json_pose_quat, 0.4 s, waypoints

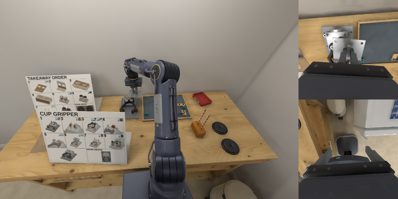R 373 -49 254, 0 0 -100, 0 -100 0, 110. L -58 720 132, 0 0 -100, 98 -19 0, 11. Base. Head 84 45. Camera -20 83 687, 7 70 -71, 99 -11 0
{"right": {"position": [0.373, -0.049, 0.254], "rotation": [0.000, 1.000, 0.000, -0.001], "gripper": 0.110}, "left": {"position": [-0.058, 0.720, 0.132], "rotation": [0.001, 0.772, 0.635, -0.001], "gripper": 0.011}, "base": [0.000, 0.000, 0.000], "head": [1.464, 0.784]}

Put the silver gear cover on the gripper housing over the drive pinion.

{"left": {"position": [-0.104, 0.736, 0.106], "rotation": [-0.003, 0.730, 0.684, -0.001], "gripper": 0.000}, "base": [0.000, 0.000, 0.001]}
